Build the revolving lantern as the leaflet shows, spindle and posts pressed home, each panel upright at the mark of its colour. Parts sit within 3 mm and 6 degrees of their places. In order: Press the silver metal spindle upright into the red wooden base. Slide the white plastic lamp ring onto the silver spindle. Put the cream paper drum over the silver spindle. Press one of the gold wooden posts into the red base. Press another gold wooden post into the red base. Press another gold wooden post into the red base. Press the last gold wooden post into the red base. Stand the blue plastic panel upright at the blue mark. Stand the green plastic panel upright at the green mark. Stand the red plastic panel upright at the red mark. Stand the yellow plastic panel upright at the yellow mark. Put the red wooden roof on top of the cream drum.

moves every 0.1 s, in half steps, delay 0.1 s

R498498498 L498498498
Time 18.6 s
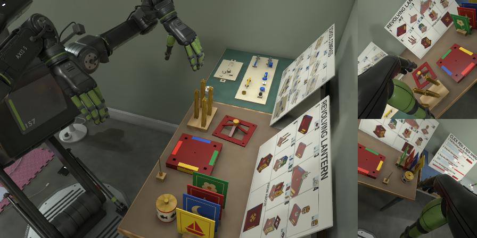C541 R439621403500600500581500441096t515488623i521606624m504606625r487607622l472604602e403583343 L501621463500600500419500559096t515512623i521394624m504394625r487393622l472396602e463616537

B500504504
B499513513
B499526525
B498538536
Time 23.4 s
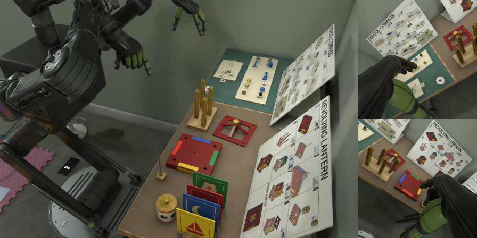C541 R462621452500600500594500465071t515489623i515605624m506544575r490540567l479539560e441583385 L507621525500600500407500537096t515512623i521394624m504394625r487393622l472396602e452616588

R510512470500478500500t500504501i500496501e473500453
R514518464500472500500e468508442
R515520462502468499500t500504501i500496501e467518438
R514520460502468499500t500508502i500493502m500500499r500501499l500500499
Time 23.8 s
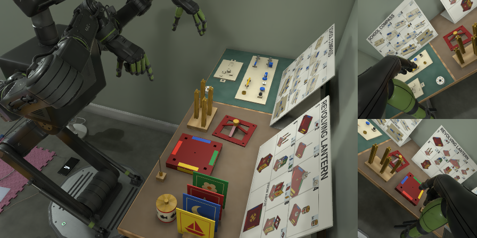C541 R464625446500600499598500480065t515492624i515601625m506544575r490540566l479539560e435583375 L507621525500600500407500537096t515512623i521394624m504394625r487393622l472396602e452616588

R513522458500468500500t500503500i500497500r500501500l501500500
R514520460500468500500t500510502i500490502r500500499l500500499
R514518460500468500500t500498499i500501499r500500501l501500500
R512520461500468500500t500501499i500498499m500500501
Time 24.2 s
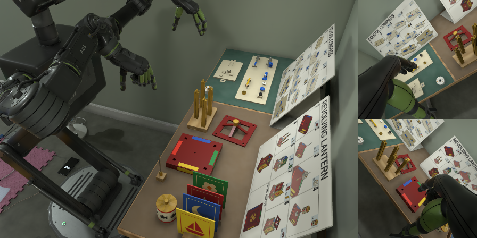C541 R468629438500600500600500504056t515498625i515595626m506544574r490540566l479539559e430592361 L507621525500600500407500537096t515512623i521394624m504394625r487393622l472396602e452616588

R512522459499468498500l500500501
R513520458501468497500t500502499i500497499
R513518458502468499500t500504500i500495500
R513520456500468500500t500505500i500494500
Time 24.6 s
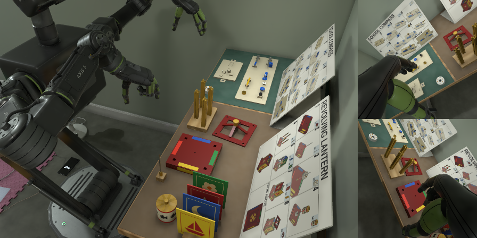C541 R471634429500600500596500528054t516500624i515593625m506544575r490540567l479539560e423604351 L507621525500600500407500537096t515512623i521394624m504394625r487393622l472396602e452616588

R513522458500468500500t500506500i500494500r500500499
R515522457500468500500i500495500
R516522459500468500500t500505500i500495500
R518522458500468500500t500505500
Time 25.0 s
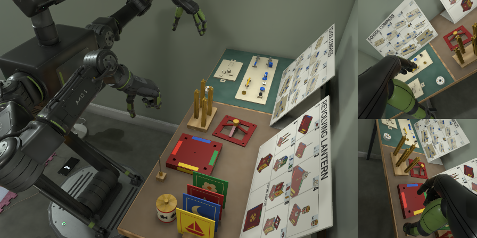C541 R474639420500600500587500550044t516506624i515586625m506544575r490540566l478539560e416613345 L507621525500600500407500537096t515512623i521394624m504394625r487393622l472396602e452616588

R516522459500468500500i500495500
R513522458500468500500t500504500
R512522459500468500500t500504500i500495500
R512522461499466498500t500504500i500496500e492520497
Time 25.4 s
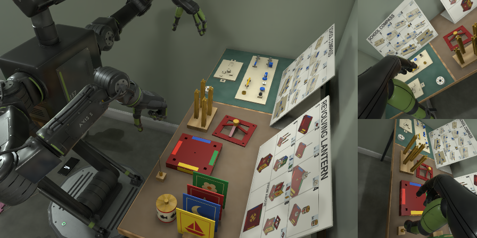C541 R478644412500600500572500569037t516510624i515580625m506544575r490540566l478539560e412620342 L507621525500600500407500537096t515512623i521394624m504394625r487393622l472396602e452616588

R513522463499466498500t500504500i500495500e499514498
R512522461500468500500t500504500i500496500
R512522461500470500500t500504500i500496500
R510516466500474500500t500504500i500497500
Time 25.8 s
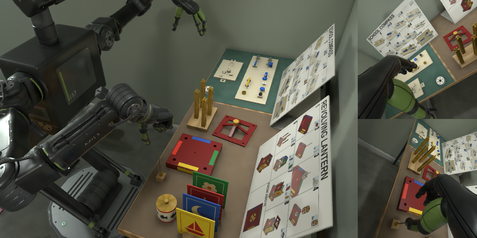C541 R481649403500600500553500585029t515515624i515575625m506544575r490540566l478539560e411624342 L507621525500600500407500537096t515512623i521394624m504394625r487393622l472396602e452616588

R508512471500478500500t500504500i500497500
R506508478500484500500t499504500
R504506488500490500500t500502500i499500500
Rt501510498i501490498m500500498r500500499l500500498
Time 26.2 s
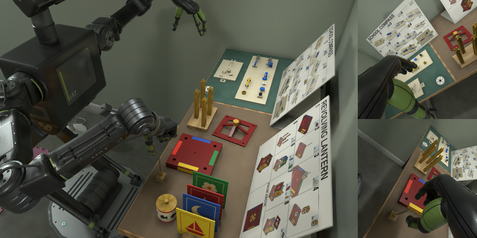C541 R483652397500600500539500592023t515520624i516572625m506544575r490540566l478539560e413627343 L507621525500600500407500537096t515512623i521394624m504394625r487393622l472396602e452616588

Rt500502500i499499500m500500499r500500501l501500500
Rt500507499i500493499r500500499l501500499
Rt499497501i499504501m500500501r500500501l500500501
hold
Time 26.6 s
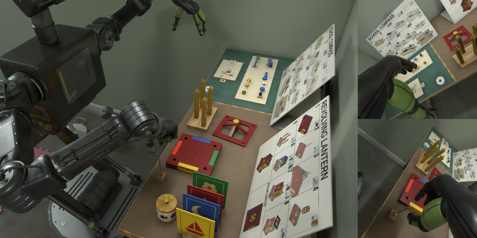C541 R484653397500600500537500593016t515525624i515568625m506543573r490540566l479539559e413627343 L507621525500600500407500537096t515512623i521394624m504394625r487393622l472396602e452616588

hold
R497496497
hold
hold
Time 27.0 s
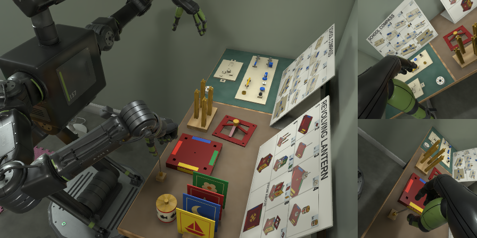C541 R484652397500600500537500593019t515523624i515570625m506544574r490540566l478539560e413627343 L507621525500600500407500537096t515512623i521394624m504394625r487393622l472396602e452616588

hold
R497502499
R499508498t500502500i500499500
R499514498t500501500
R497516499
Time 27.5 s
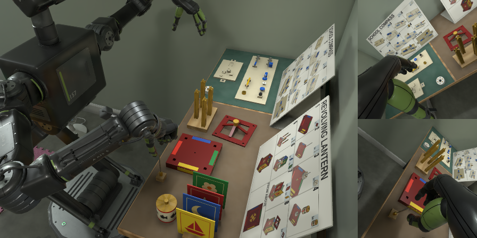C541 R483653396500600500537500593019t515523624i515570625m506544574r490540566l478539560e413627343 L507621525500600500407500537096t515512623i521394624m504394625r487393622l472396602e452616588

R497520499t501507499i501494499m500500499r500500499l501500499
R497522499t500503500i500497500m500500501r500500499l501500500
R497524499t501511498i501490498m500500499l501500499
R497524499499498498500t499501500i499499500m500500501r500500501l500499500
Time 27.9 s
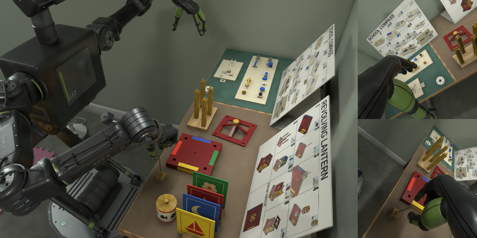C541 R483658396500600500537500593012t515528624i516566625m506543574r490540566l479539559e412629343 L507621525500600500407500537096t515512623i521394624m504394625r487393622l472396602e452616588

R497526499t500507498i500493498m500500499r500500499l500500499
R498526501t499498501i499501501m500500501r500500501l500500501
R500526500t501506499i501494499m500500499r500500499l500500499
R500526500t500498501i500501501m500500501r500500501l500500501
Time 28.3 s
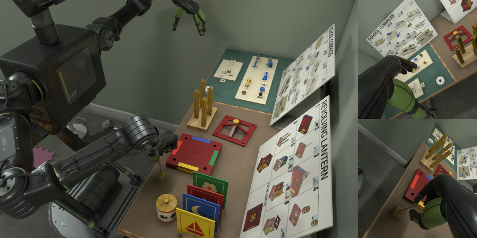C541 R483663396500600500536500593005t515533623i516561624m506543574r490540565l479539559e412632343 L507621525500600500407500537096t515512623i521394624m504394625r487393622l472396602e452616588

R500522500t501507498i501494498m500500499r500500499l500500499
R500518500t500496501i499504501m500500501r500500501l500500501
R499512498t500503499i500497499m500500499r500500499l500500499e497500499
R497508499t500509498i501492498m500500497r500500497l500500498e497498499
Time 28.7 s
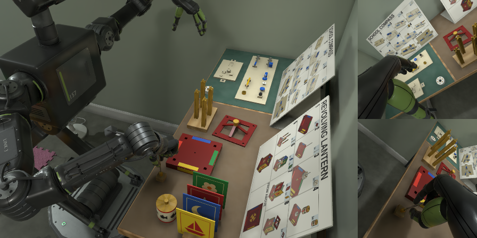C541 R484669397500600500536500593000t516535623i516559624m506543574r490540566l479539559e411634343 L507621525500600500407500537096t515512623i521394624m504394625r487393622l472396602e452616588

R497502499t502517494i503483494l501500497e497500499
Ri502487495m500500497r500500497l501501497
Rt499490503i498509503m500500502r500500502l500500502
Ri498512504r500500502l500500502
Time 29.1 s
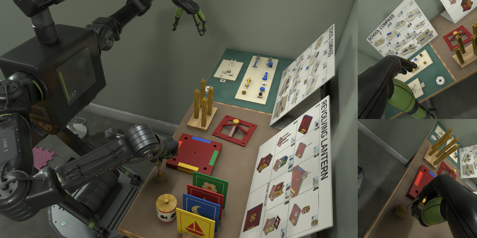C541 R484670397501600500536500593000t516543621i517551622m506543571r490540563l479539557e411634343 L507621525500600500407500537096t515512623i521394624m504394625r487393622l472396602e452616588

Rt499489503l500499502
Rm500500502r500500502l500500501
Ri500501500
hold
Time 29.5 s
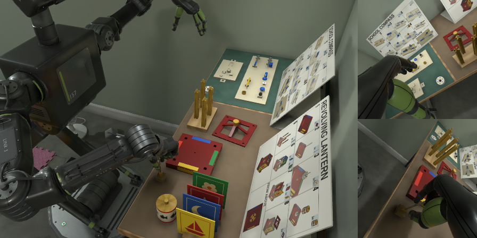C541 R484670397501600500536500593007t515531624i515563626m506543574r490540565l479539559e411634343 L507621525500600500407500537096t515512623i521394624m504394625r487393622l472396602e452616588

Rt500501500
hold
hold
Rt500504500i500497500
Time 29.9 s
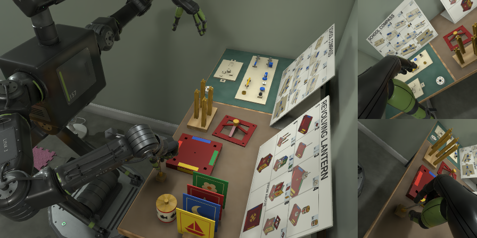C541 R484670397501600500536500593007t515531624i516563626m506543574r490540566l478539559e411634343 L507621525500600500407500537096t515512623i521394624m504394625r487393622l472396602e452616588

R496498501t501507498i501493498m500500499r500500499
Rt500504500i500496500m499500500r500501500
Rt500503500i500496500
Ri500499501
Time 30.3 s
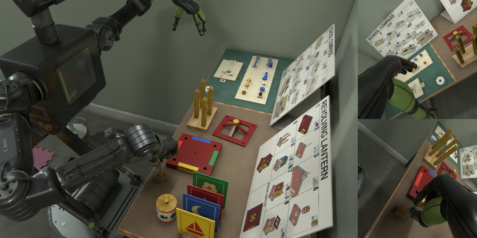C541 R483670397500600500536500593000t516537623i516558625m506543574r490540566l478539559e411634343 L507621525500600500407500537096t515512623i521394624m504394625r487393622l472396602e452616588

Rt500503500i501496500
Rt500503500i501496500m501500500
Rt500504500i500496500r500499500
Rt500505498i500494498
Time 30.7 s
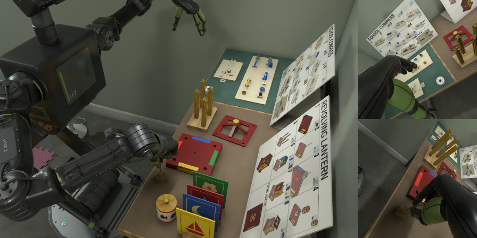C541 R483670397501600500536500593000t515538624i517555626m506543574r490541566l478539559e411634343 L507621525500600500407500537096t515512623i521394624m504394625r487393622l472396602e452616588

Rt502520491i503480490m500500497r500500497l501500498
Rt504532482i507468480r500500497
Rt505536479i507465477m500500497r500500497l501500497
Rt506531482i504473481m500500497r500500497
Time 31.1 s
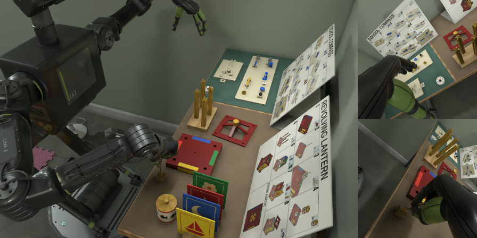C541 R483670397500600500536500593000t514544622i519546622m506544573r490540564l479539558e411634343 L507621525500600500407500537096t515512623i521394624m504394625r487393622l472396602e452616588

Rt510523487i504483488m500500497l501500498
Rt509516491i502492495m500500497r500500497l500500498
Rt508510496i500498500m500500497r500500497l500500498
Rt508509496i500498499
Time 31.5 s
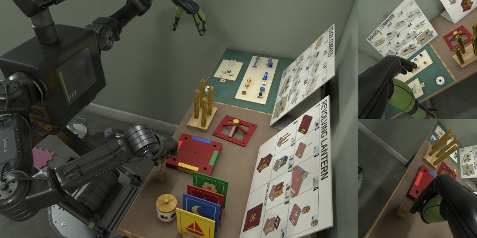C541 R483670397501600500536500593000t509554617i520534615m506544570r491540561l479539555e411634342 L507621525500600500407500537096t515512623i521394624m504394625r487393622l472396602e452616588

R496496500t506502500i499504502m500499500r499500500l501500500
R494494500t504489504i498516506m500499503r499500503l500500502
R494492500t503480506i496525508m500499505r500499504l500500505
R494492500t505480506i496526508m500500505
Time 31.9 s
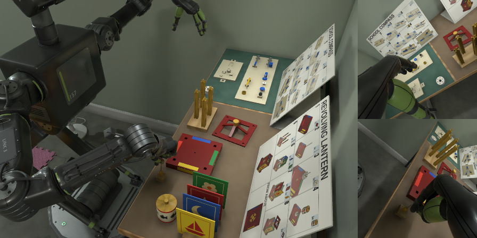C541 R483669397501600500536500593000t509551618i519538618m506544569r490540560l479539555e410634342 L507621525500600500407500537096t515512623i521394624m504394625r487393622l472396602e452616588

R494494502t505479505i495533507r500500502l500500504
Rt507485504i495531505m499500503r500500502
Rt503494501i495528502l500500501
Ri495526502r500501501
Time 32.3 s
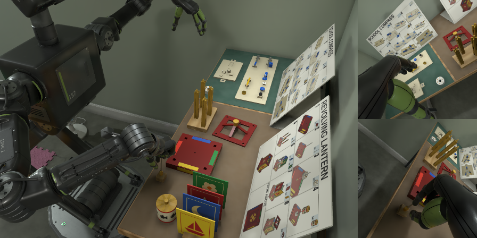C541 R481668396501600500536500593005t513530624i517557624m507544575r490539564l479539560e409634342 L507621525500600500407500538096t515512623i521394624m504394625r487393622l472396602e452616588

Ri495525501r500501501
Rm499499499
Ri494519501
Ri494518501
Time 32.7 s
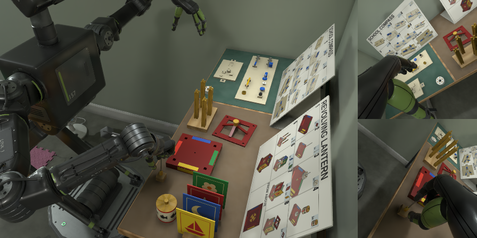C541 R481668396500600500536500593012t515528625i517567624m506543575r490540566l479539560e409634342 L507621525500600500407500537096t515512623i521394624m504394625r487393622l472396602e452616588

Ri494517501m499500499
Ri493516501
Ri501490500
Ri502483500m501500500
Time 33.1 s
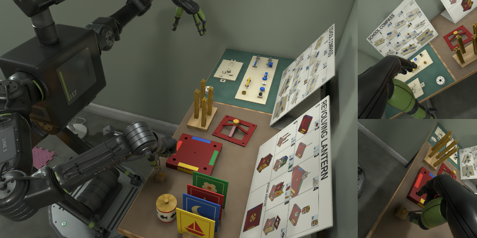C541 R483669397500600500536500593021t515528625i512585626m505543574r490540566l479539560e410634342 L507621525500600500407500537096t515512623i521394624m504394625r487393622l472396602e452616588

Ri502483499
R496498495
Ri501496499
hold
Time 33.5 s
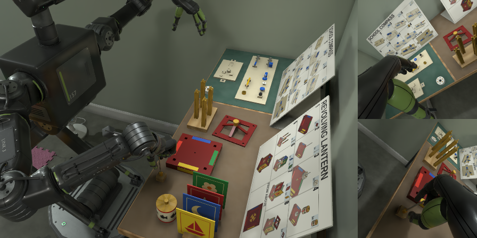C541 R482668397501600500536500593012t515528625i515567626m507543574r490540566l479539560e410634342 L507621525500600500407500537096t515512623i521394624m504394625r487393622l472396602e452616588

hold
hold
R499498498501502502500
R500500500501502504500
R503500501503500507500
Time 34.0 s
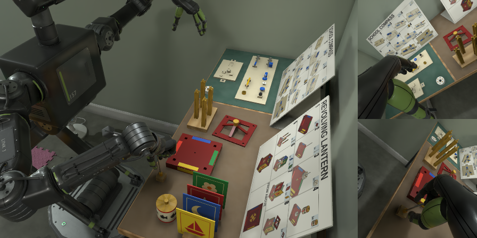C541 R482668397500600500537500593011t515528625i515566625m507543574r490540566l479539560e410634342 L507621525500600500407500537096t515512623i521394624m504394625r487393622l472396602e452616588

R504502500504500509500
R506504500504500511500
R507506497505500513500
R506508498506500515500
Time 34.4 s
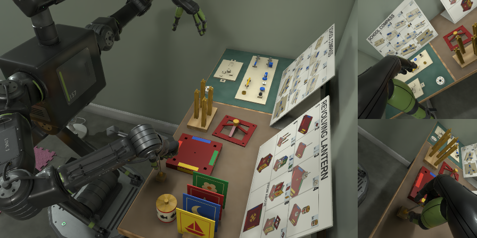C541 R483669397493600502537500593011t515528625i515566625m507543574r490540566l479539560e413634343 L507621525500600500407500537096t515512623i521394624m504394625r487393622l472396602e452616588

R503510497506500515500t500501500
R501514497506500515500t500505499i500496499m500501499l500500499
R501516497505500513500t500501500i500498500m500501500l501500500
R502520499505500513500t500506498i500495499m500500499l500500499
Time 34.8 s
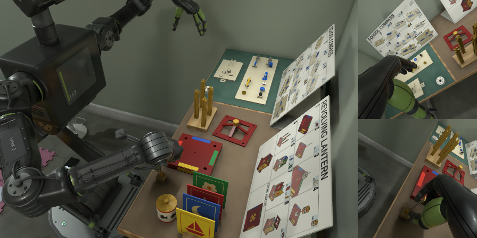C541 R484672397482598507537500593010t515529624i515566625m507543574r490540566l478539560e417636346 L507621525500600500407500537096t515512623i521394624m504394625r487393622l472396602e452616588

R503522501506502515500t500499501i500500501m500500501l501500500
R502522499505502513500t500505499i500496499m499500500l500500499
R501518497504500509500t500497501i500502501m499500501l500500501
R499514498503500507500t500498500i500500501
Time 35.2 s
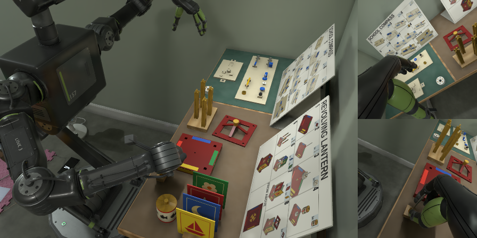C541 R484676397472595511538500593006t515532624i515563625m507543574r490540566l479539559e420638348 L507621525500600500407500537096t515512623i521394624m504394625r487393622l472396602e452616588

R499510498502500506500i500501501
hold
hold
hold
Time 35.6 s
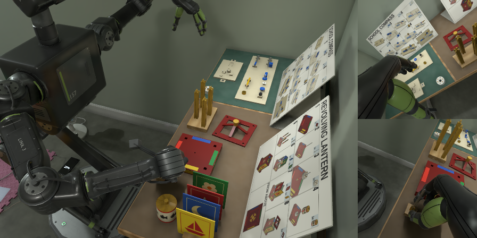C541 R485679397468594513537500593008t515530624i516563626m506543574r490540566l479539560e422639350 L507621525500600500407500537096t515512623i521394624m504394625r487393622l472396602e452616588

hold
hold
R498498501
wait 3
Rt500503500i500496499l500500499
Rt501507499i501492498m500500497r500500498l500500497
Rt500505500i500495500m501500500r500500501l501500500
Rt500504500r500500501
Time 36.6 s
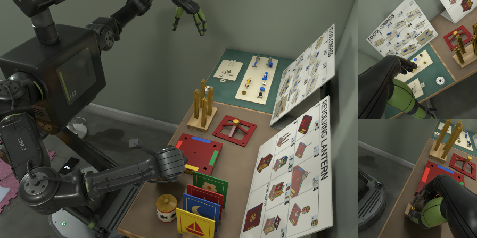C541 R485679397468594513538500593004t515533624i516559625m506543574r490540565l478539559e422639350 L507621525500600500407500537096t515512623i521394624m504394625r487393622l472396602e452616588

Rt499502501i500498501m500500502l500500501
Rt500503500i501496500
Rt500504500i501495500
Rt500505500i501495500
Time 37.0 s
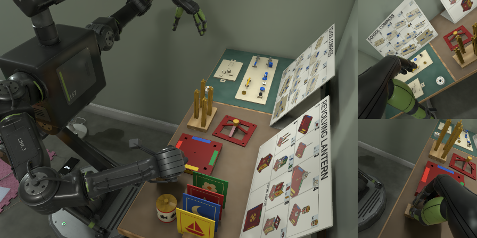C541 R485679397468594513538500593000t515537625i516556626m506543574r490540566l479539559e422639350 L507621525500600500407500537096t515512623i521394624m504394625r487393622l472396602e452616588

Rt500501499i500498499
Rt500505498i500494497m500500498r500500499l501500499
Rt500503498i500497498m500500497r500500497l501500497
Ri500497499
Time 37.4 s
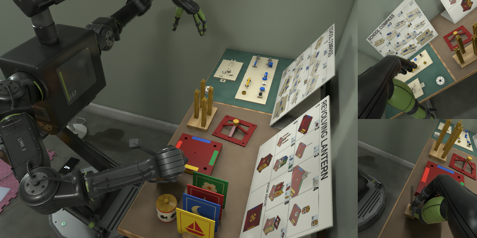C541 R485679397468594513538500593000t515540624i517551625m506543574r490540566l479539559e422639350 L507621525500600500407500537096t515512623i521394624m504394625r487393622l472396602e452616588

Rm500500497r500500497
Rm500500497r500501498l500501498
Rt501502500r500501498
Rm500500498
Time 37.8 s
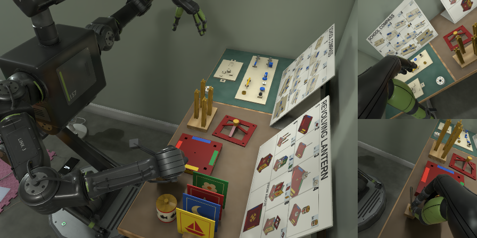C541 R485679397468594513538500593000t515541623i517551625m506543570r490540563l479539556e422639350 L507621525500600500407500537096t515512623i521394624m504394625r487393622l472396602e452616588

Ri500498500r499501499
Rt501498500i500502500m500500501r499500500l500500501
Rt501492501i499509501m500500504r500500502l500500502
Rt500488501i498514501m500500505r500500502l500500503
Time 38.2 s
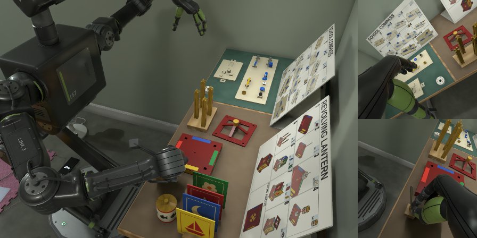C541 R485679397468594513538500593000t515540624i517551625m506543569r490541561l479540556e422639350 L507621525500600500407500537096t515512623i521394624m504394625r487393622l472396602e452616588

Rt500489501i499513501m500499503r500500502l500500502
Ri499508500m500500502r500500502l500500502
Rr500500502
Rl500499501
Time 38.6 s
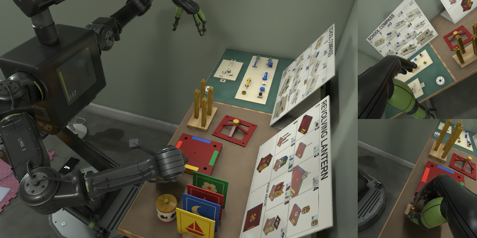C541 R485679397468594513537500593011t515528625i515565626m506543574r490541564l478540558e422639350 L507621525500600500407500537096t515512623i521394624m504394625r487393622l472396602e452616588

Rr500499501
hold
Rl501500501
R497500499
